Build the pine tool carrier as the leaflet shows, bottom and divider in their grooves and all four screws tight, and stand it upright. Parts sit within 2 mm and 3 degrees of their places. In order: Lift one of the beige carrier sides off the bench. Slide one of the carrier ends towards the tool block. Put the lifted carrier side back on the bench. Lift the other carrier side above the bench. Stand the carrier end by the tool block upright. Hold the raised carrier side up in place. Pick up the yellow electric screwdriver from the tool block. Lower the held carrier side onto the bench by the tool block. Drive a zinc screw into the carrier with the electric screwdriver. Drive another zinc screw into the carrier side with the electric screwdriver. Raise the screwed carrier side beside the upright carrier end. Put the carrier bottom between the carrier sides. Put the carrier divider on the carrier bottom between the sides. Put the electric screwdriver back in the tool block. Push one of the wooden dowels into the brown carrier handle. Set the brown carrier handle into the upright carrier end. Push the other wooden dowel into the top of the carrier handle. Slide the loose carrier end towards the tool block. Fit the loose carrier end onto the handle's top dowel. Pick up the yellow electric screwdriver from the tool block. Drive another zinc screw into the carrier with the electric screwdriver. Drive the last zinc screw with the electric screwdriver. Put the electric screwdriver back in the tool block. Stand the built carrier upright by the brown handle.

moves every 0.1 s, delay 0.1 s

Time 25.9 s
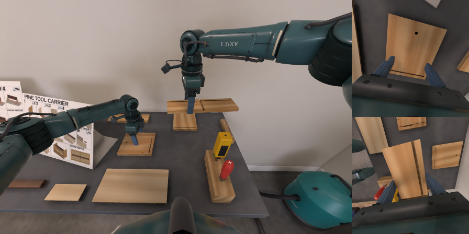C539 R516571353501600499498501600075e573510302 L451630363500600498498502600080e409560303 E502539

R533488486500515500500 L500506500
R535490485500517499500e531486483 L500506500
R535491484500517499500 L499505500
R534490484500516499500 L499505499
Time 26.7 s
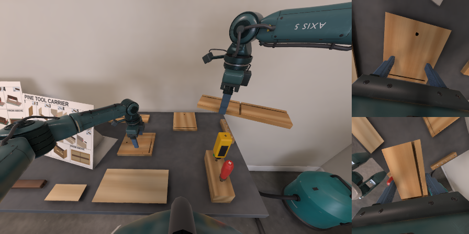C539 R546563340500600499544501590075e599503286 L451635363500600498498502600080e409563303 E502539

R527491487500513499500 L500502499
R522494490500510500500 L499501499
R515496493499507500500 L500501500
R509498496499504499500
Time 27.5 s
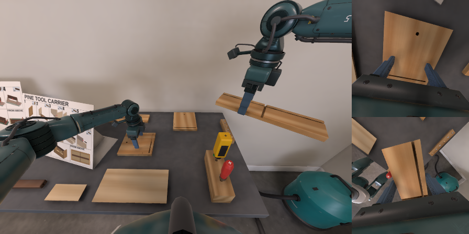C539 R557560335501600499559500580075e607503279 L451636363500600498498502600080e410563303 E502539

L500501500
L500505500
L500510500
L500513500
L499512500
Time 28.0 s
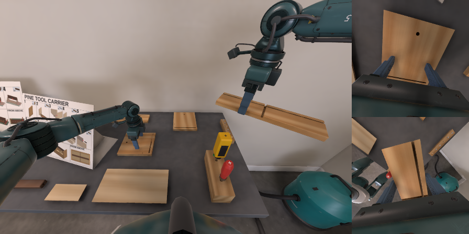C539 R557560335501600499559500580075e607503279 L451639363500600498498502600080e410564303 E502539

L499512499
L499511499500500500500
hold
hold
hold
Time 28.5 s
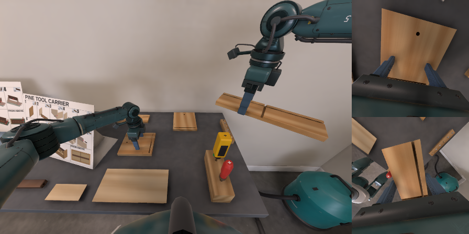C539 R557560336501600499559500580075e607503279 L451639364500600499498501600080e410565304 E502539

L500510499
L501509499500499500500
L504507498500498500500
L507507497500496500500
L511506496500494500500
L512506496500492500500
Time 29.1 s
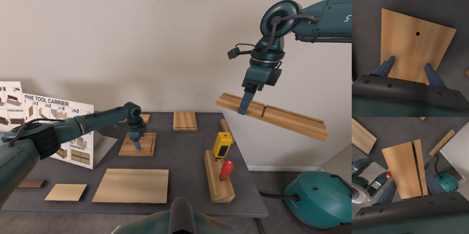C539 R557560335501600499559500580075e607503279 L453639363500600499494501600080e411565304 E502539

L515506496500491500500
L517506496500490500500
L517506496500490500500
L518506495500490500500
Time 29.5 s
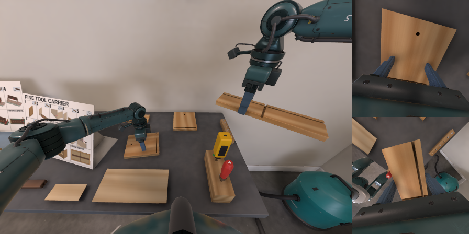C539 R557560335501600499559500580075e607503279 L460639361500600499480501598080e414566305 E502539

L518506495500490500500
L517506495500490500500
L515506495500492500500
L513506496500493500500
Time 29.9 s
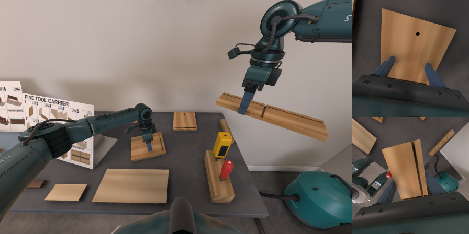C539 R557560335501600499559500580075e607503279 L466639360501600499468501595080e418567306 E502539

L510506497500495500500
L507506498500497500500
L502506498500498500500
hold
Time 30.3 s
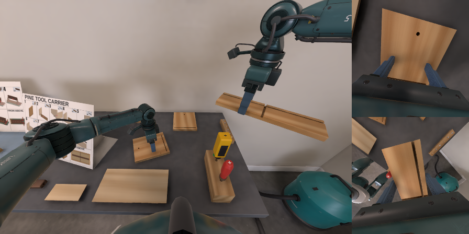C539 R557560335501600499559500580075e607503279 L469639359501600499464501593080e419567306 E502539

hold
L502506499500499500500
L503507499500498500500
L504507499500497500500
L506506499500494500500
